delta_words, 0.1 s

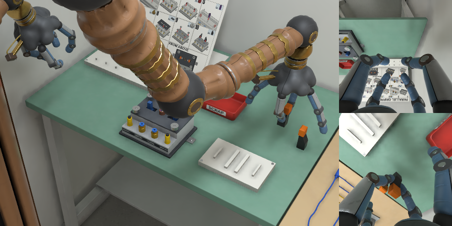R 341 1002 1141, -1 100 -1, 55 1 83, 17, tips 0 -17 178, 115 0 177, 0 20 178, -120 0 176. L -332 881 1279, 26 88 39, -94 33 -12, 50, tips 0 35 179, 35 0 179, 0 -35 179, -34 0 179. Base. Camera 1102, 0 66 75, 100 0 0

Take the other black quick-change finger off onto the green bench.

R right 8 down 30 tipright 1 close 15t500524485i500500500m500467477r500500500 L right 0 close 1t500500499i500500500m500500500r500500500 B500500500
